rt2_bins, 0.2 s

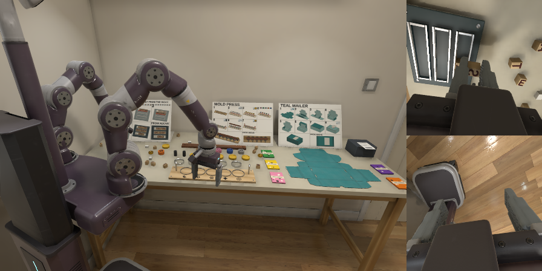R 285 -387 147, 0 1 -100, 0 -100 -1, 94. L 379 221 72, 1 0 -100, 92 39 1, 21. Base. Camera -384 -703 674, 82 41 -41, 45 -89 1

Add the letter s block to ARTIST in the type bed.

0 128 128 128 128 128 128 0 116 124 124 128 128 128 211 128 128 128
